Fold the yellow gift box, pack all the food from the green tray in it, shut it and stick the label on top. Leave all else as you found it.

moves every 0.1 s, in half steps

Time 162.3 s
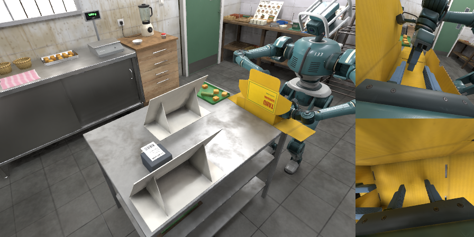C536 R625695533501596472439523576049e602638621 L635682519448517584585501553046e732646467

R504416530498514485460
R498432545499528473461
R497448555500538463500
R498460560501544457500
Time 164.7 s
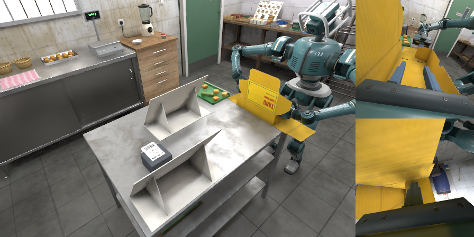C536 R621696559544557431585500553000e611646669 L635682519448517584585501553046e732646467

R536502444
R546502461
R544500475
R532500488
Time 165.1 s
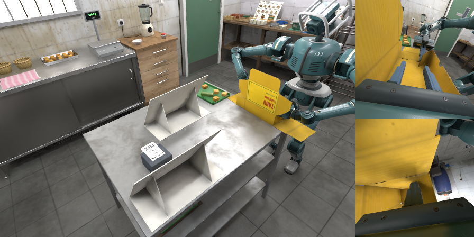C536 R630696550543557430585500553000e608647662 L635682519448517584585501553046e732646467

R521500493
R509502496
hold
R500502500
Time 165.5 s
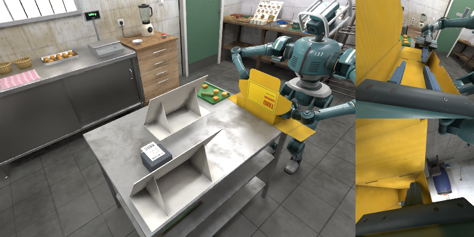C536 R633696549543557430585500553000e608647661 L635682519448517584585501553046e732646468

hold
hold
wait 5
R494502500
R489502501
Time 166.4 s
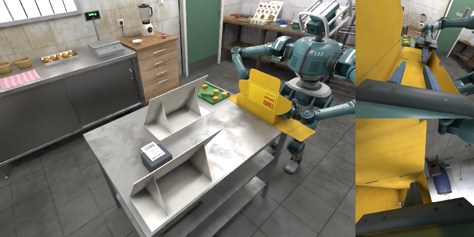C536 R632696550543557430585500553000e608647662 L635682519448517584585501553046e732646467

R491502502
hold
hold
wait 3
R499502496
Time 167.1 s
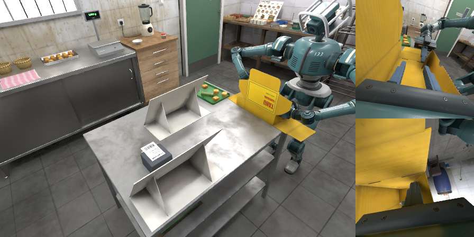C536 R631696550543557430585500553000e608647662 L635682519448517584585501553046e732646467

hold
hold
hold
R469502516
R439500535499502502500
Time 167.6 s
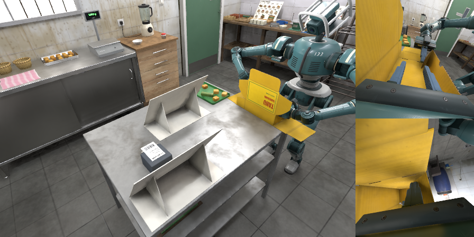C536 R629696551543557430585500553000e608647663 L635682519448516584585501553046e732646468

R418496550504508509500
R409492554508514517500
R392492547510518524500
R379496531512520526500
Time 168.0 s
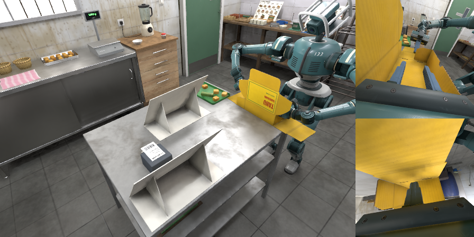C536 R609695562530564430589508545000e612643672 L635682519448517584585501553046e732646467

R378498506508516523500e491488487
R386500485506512516500e479494463
R408504458
R438508437496502499500
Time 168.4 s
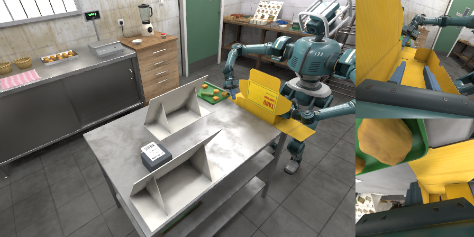C536 R586694559516570431591517538000e608642665 L635682519448517584585501553046e732646467

R489510433488500492500
R536510445480500488500
R553508479478502490500
R551506512479506492500
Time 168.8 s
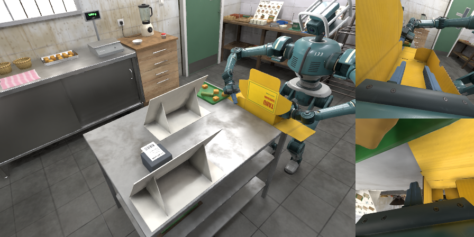C536 R589696549520560422592515535000e607648660 L635683519448517584585501553046e732646467

R553504525486510498500
R559504518493510504500
R564502501496510507500
R564502484496510505500
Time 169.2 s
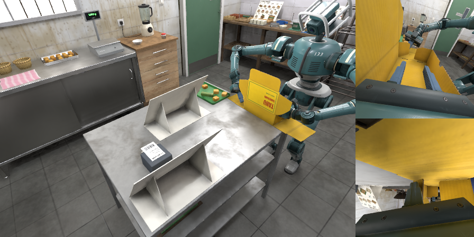C536 R602696553512554417594520527000e611646670 L635682519448517584585501553046e732646467

R558502462497508503500
R546500444e477494456
R527500439e476502446
R510500442500500500500e479506447
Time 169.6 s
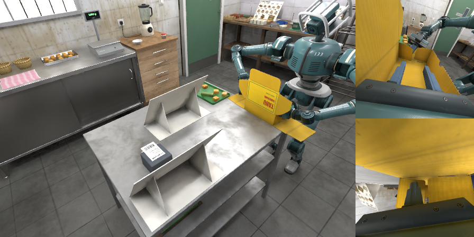C536 R611696545508553416595522523000e608645662 L635682519448516584585501553046e732646468

R497502451
R492502462
R491502479
hold
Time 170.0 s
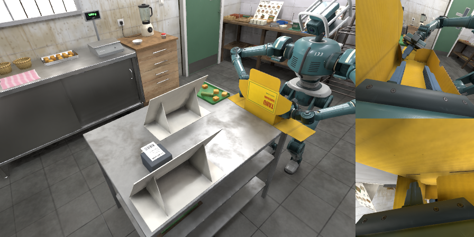C536 R611696536508553416595522523000e605646655 L635683519448517584585501553046e732646467

R497500497
hold
hold
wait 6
R499502502
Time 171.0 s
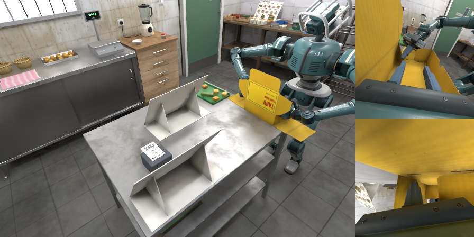C536 R611696536508553416595522523000e605646655 L635682519448517584585501553046e732646467

R503502519
R502502538
R492500545505496497500
R480496542510490494500
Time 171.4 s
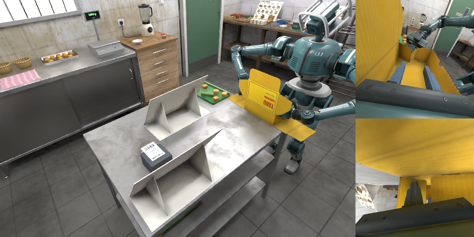C536 R610695544510555417595520525000e607644661 L635682519448517584585501553046e732646467

R474490541510486494500
R476484556512484495500
R479476577516484496500
R490478590515490498500
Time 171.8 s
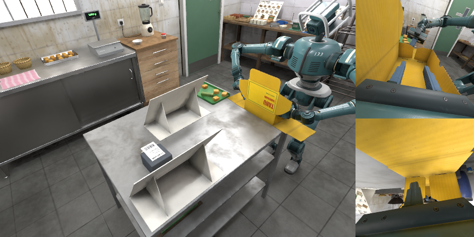C536 R605691558520562424592515537000e611641669 L635683519448517584585501553046e732646467

R505484597512496501500
R510494569
R505500528
hold
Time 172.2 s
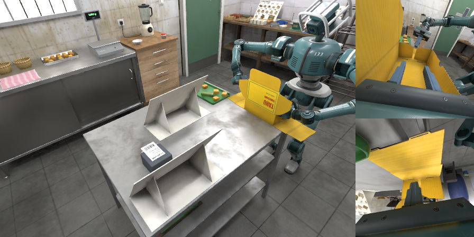C536 R606690570520565427591514538000e617638680 L635683519448516584585501553046e732646468

R499502498
R499502498502498501540
R503502490499496496540
R507504481496492491540
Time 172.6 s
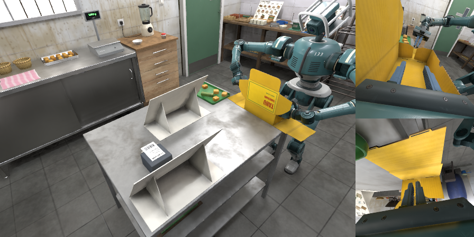C536 R607690569523564427591512540011e617638680 L635683519448517584585501553046e732646467

R511504476493490488540
R510504472494490486540
R509504474494490486540
R511504474494488486540
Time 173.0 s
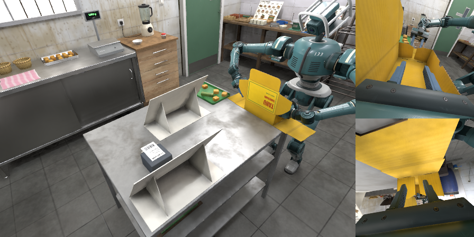C536 R610690563535557426588506547047e614641674 L635683519448517584585501553046e732646467

R511504474494488486540
R512504472494488486535
R518506464494492490500
R528508450497498495529
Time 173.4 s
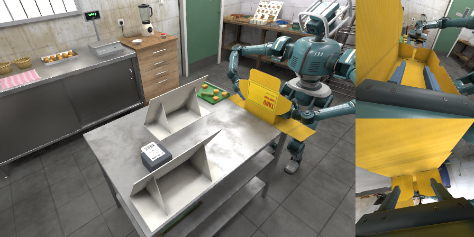C536 R613691556545551427585500553083e610645668 L635683519448517584585501553046e732646467

R532508443499500498500
R532504443498500499516
R528502450
R527502454
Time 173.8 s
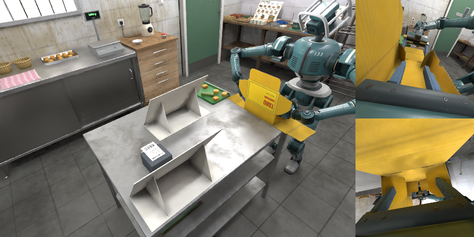C536 R620692546545550426585500552104e607648660 L634683519448517584585501553046e732646467

R523502463
R516502473
R507500483
hold
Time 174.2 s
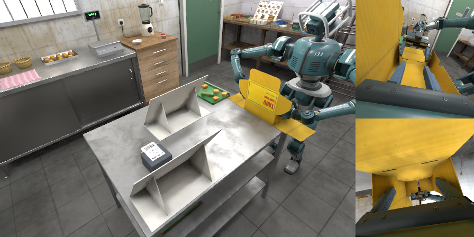C536 R623691541545550426585500553104e606648655 L635683519448517584585501553046e732646467

hold
R501502498
hold
hold
hold
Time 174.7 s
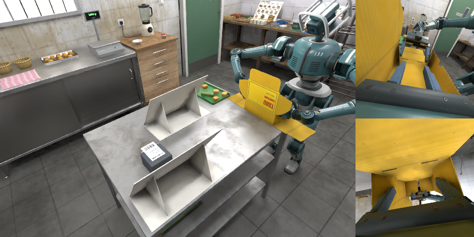C536 R623691541545550426585500553104e606648655 L635683519448517584585501553046e732646467

R476500535500500500490
R453500574501502498490
R445498595505510491460e530478581
R456494592507520483460
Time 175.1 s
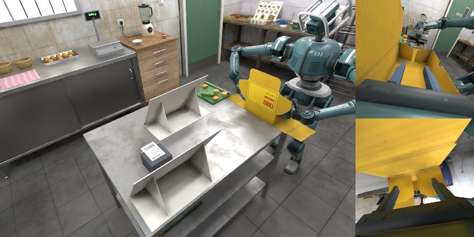C536 R614691556544549425588496548080e610646666 L635683519448517584585501553046e732646467

R470490585510534472460
R483492578513544462460
R494494567513550460460
R503500557514550458460
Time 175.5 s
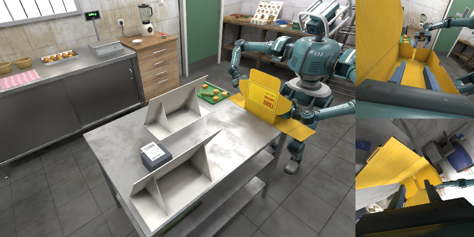C536 R612689573530547417594468516044e620640683 L635683519448516584585501553046e732646468

R509504552514550458460
R514506547514550458460
R516508546515548459500
R517514544518544457500
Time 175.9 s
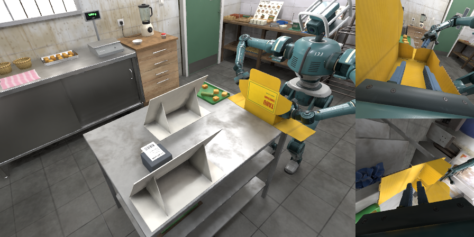C536 R615690583514550414578441478008e631633694 L635683519448516584585501553046e732646468

R519522543521540452500
R522530541523536448500
R521538537523532448500
R519546530521528454500
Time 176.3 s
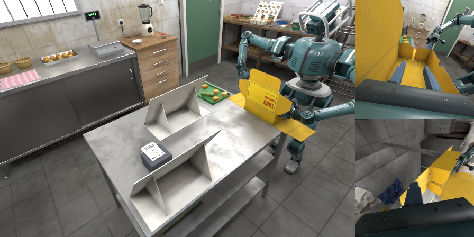C536 R619697592512559420543425451000e636628698 L635683519448516584585501553046e732646468

R508558515511522476500
R495566496499518498500
R480558482496516507500
R467542476499514510500
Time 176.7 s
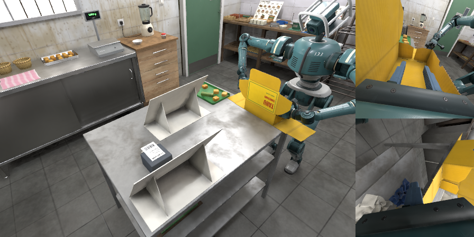C536 R618709591503559420534424445000e632632695 L635683519448517584585501553046e732646468

R466530474501510511500
R466524474499510510500
R474506482500508508500
R483484493501504504514
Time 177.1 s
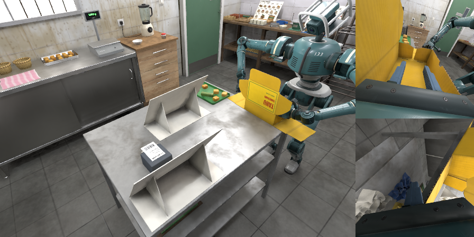C536 R612712586495559419535425444000e628637691 L635683519448517584585501553046e732646467

R491464502502502501506 L502520499
R491452502500500500508
R490444499
R488442497501500498506
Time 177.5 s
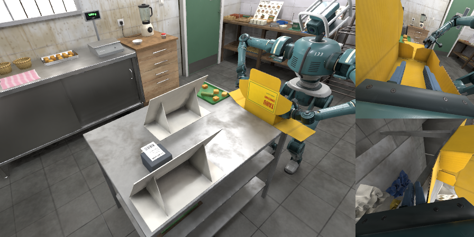C536 R610701587494559419535426443010e631633694 L635682519448516584585501553046e732646468

R483440487
R472440472501498498509
R465444459
R461450452501498498513
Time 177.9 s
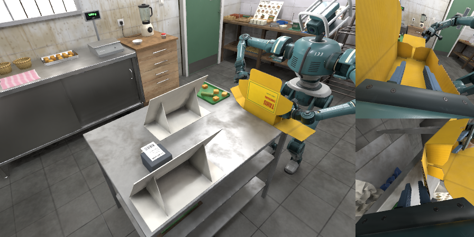C536 R604689581496559420535426443024e630632694 L635683519448516584585501553046e732646467

R468458452
R481462457500500500517
R493466459
R500470456498502499517
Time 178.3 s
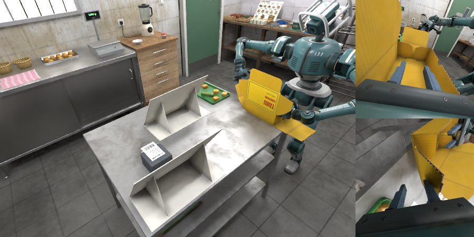C536 R601680572496559420536426443050e624637688 L635683519448517584585501553046e732646467

R506474454497502497500e472510472
R513480454497500497517e474506472
R519484453496500499500
R525492455497500497517
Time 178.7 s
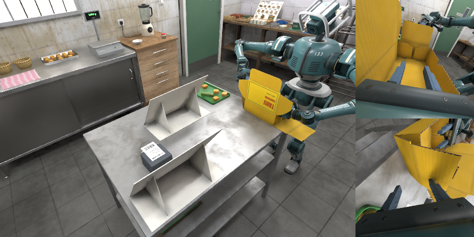C536 R604676562497557418534424445075e619639682 L634683519448516584585501553046e732646467

R528496452497500497500
R529500448495500496510
R532506444
R532510444500500500500
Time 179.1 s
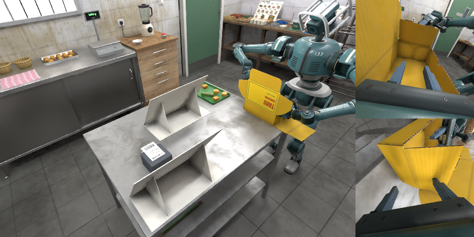C536 R611676552498555417533422447090e614643674 L635683519448517584585501553046e732646468

R524508457
R512504478
hold
hold
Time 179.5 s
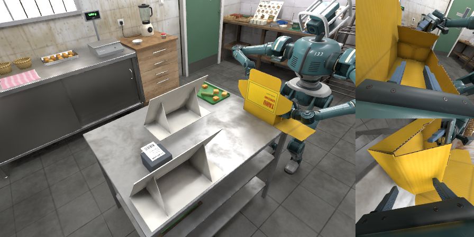C536 R613677548497555417533422447090e611646669 L634683519448517584585501553046e732646468

R499504496502498501491
R506512485511498505500
R514518473520500512491e476504450
R513520475527500516500
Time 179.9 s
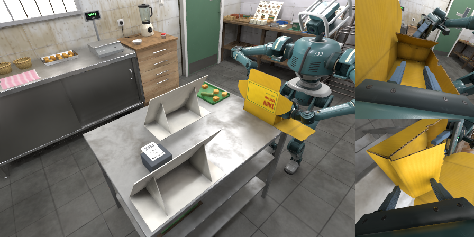C536 R616679544495563422537429440078e609647664 L634683519448516584585501553046e732646468

R506518485531500517497
R502520494532502519500
R500522494532502519494
R499524496532500519500
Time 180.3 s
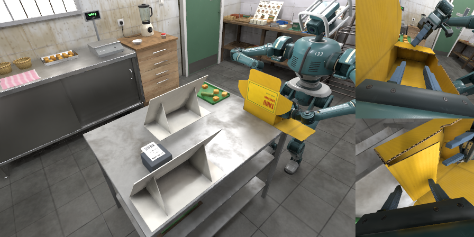C536 R616682543484577438546451426069e604646651 L634683519448516584585501553046e732646468

R499528496533500517491
R498530499533500517500e489490441
R498536501531500517486e493492442
R493538504529500516500e495494451
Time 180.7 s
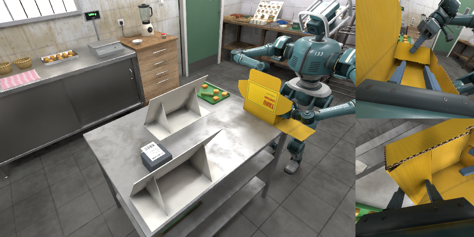C536 R615688545472586458551476417048e602644639 L634683519448516584585501553046e732646468

R495540505525500513490
R494534507520500510488
R494526507513500506481
R495518505509498505500
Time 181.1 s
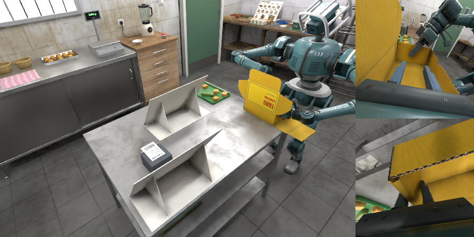C536 R614693547464588470552492415026e602643632 L634683519448516584585501553046e732646467

R498512501508498502490
R495510505508500502490
R493510509508500502490
R493512511510500503490
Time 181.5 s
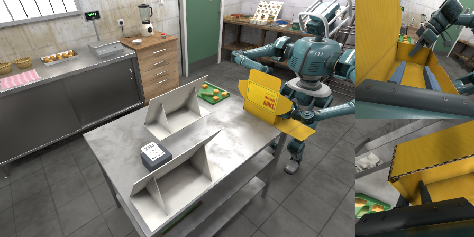C536 R614693547463588472553495415023e601643631 L635683519448516584585501553046e732646468

R492512512512500503490
R492512512510502503490
R493514509510502503490
R493514509510502501491
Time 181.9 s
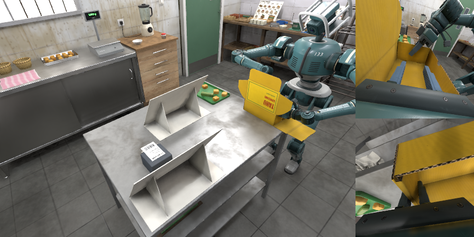C536 R613692548462588472554497416016e601643631 L635683519448516584585501553046e732646467

R494514507510502501492
R494514507508502500493
R497514503506502500494
R498512501504504499495
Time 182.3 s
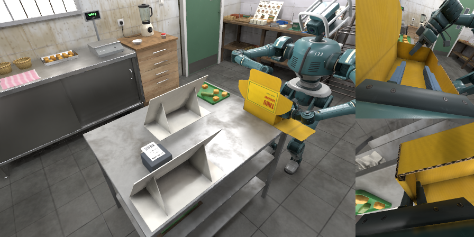C536 R613692548461589474554499416009e601642631 L635683519448516584585501553046e732646468

R498512501504504499495
R498512501502504499506
R494512500504502499500
R488508497505500504500
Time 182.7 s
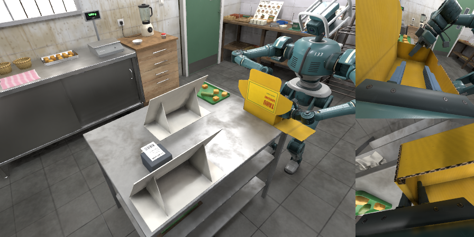C536 R612694548461589476554501416015e601643630 L635683519448516584585501553046e732646467

R489500495505500505500
R489500495505500505500
R488506497505498504500
R488512499503498503500
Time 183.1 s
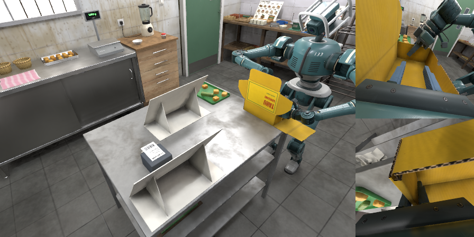C536 R611694548458588478555505416015e602642628 L635683519448516584585501553046e732646467

R491520502
R493528504
R492536506
R492542506
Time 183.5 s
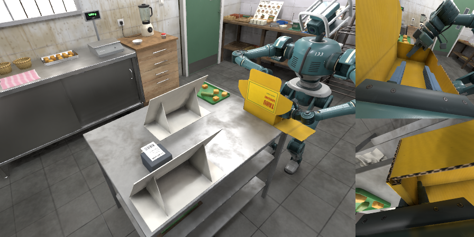C536 R611695548459589478555505417015e602643628 L635682519448516584585501552046e732646468

R490542506
hold
hold
hold
